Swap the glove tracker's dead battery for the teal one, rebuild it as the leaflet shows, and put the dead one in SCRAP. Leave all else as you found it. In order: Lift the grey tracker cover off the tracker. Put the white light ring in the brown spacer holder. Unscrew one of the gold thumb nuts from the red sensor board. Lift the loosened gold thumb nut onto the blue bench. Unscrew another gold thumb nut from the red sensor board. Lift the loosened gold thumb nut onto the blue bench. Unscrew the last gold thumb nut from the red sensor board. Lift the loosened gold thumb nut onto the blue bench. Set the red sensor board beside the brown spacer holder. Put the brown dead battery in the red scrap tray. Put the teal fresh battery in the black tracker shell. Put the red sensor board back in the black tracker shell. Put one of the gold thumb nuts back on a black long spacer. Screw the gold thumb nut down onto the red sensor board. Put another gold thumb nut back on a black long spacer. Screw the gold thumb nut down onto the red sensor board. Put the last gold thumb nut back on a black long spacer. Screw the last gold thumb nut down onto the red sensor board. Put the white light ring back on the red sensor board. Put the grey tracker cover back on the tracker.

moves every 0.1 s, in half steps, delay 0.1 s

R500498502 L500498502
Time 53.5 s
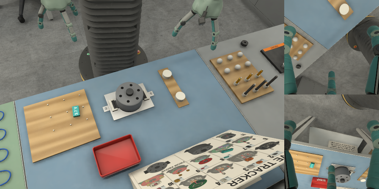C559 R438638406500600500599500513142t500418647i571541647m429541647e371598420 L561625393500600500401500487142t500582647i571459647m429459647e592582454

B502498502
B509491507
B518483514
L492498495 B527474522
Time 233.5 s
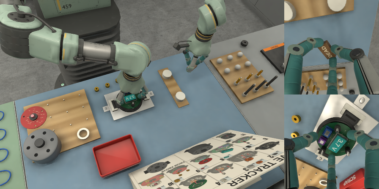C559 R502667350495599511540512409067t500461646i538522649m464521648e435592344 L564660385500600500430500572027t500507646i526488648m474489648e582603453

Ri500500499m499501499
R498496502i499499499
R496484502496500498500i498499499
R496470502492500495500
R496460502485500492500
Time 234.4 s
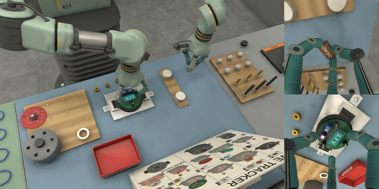C559 R502660350500600500540500408068t500461646i537522647m463522647e433585345 L564660385500600500430500572027t500507646i526488648m474489648e582603453

hold
hold
Rt500494502i505503501m495502501
Rt500480504i513508502m487507502
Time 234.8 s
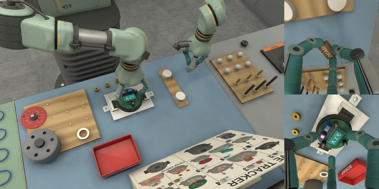C559 R502660350500600500540500408069t500460647i538522647m462522647e433585345 L564660385500600500430500572027t500507646i526488648m474489648e582603453

Rt500468502i527515501m473515501
Rt500465499i528516499m472516499
Rt500477497i518510498m482511498
Ri511506497m490506497
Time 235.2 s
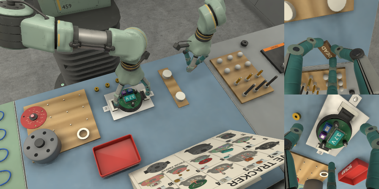C559 R502660350500600500540500408133t500425649i564537649m436537649e433585345 L564660385500600500430500572027t500507646i526488648m474489648e582603453

Rt500496498
Rt500497499i503502499m497502499 Lt500498499
Rt500497499
R494498499t500505500i496498500m504498500
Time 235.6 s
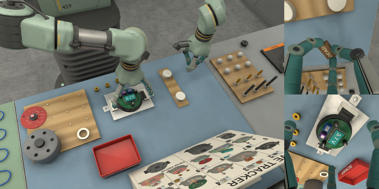C559 R502660350500600500540500408142t500417646i571541646m429541646e433585345 L564660385500600500430500572027t500507646i526488648m474489648e582603453

R478498496t500514500i489494500m511494500
R459498490i490494500m510494500
R435496483t500510500i491494500m509494500
R418496479t500506500i490494500m510494500
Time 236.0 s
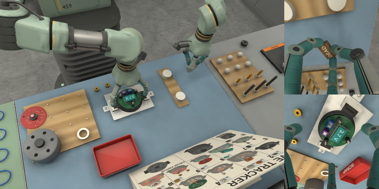C559 R496660349500600500540500409122t500431647i560534647m440535647e428584343 L564660385500600500430500572027t500507646i526488648m474489648e582603453

R408498478t500505500i490494500m510494500
R406498478t500505500i490495500m510494500
R406498478500500500500t500506500i490495500m510494500
R408496476t500507500i490494500m510494500
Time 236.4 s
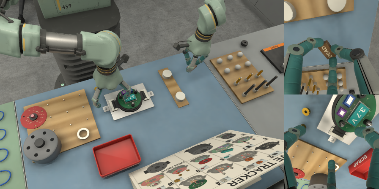C559 R480660344500600500540500409099t500438647i548528647m452527647e412583338 L564660385500600500430500572027t500507646i526488648m474489648e582603453

R406498476t500508500i490494500m510494499
R406498478t500509500i490494496m510494495
R406498478t500509500i490494491m510494491
R406498478t500509500i489494487m512493487
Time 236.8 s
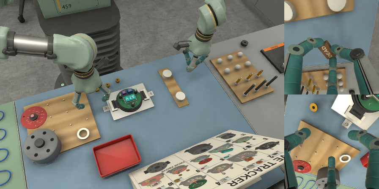C559 R466660341500600500540500408076t500447647i537521645m463521644e400582336 L564660385500600500430500572027t500507646i526488648m474489648e582603453

R406498476t500510496i490494489m510494490
R406498476t500512492i490495494m509495495
R408498476t500512489i497498498m503499498
R406498478t500512489i495497499m504498499
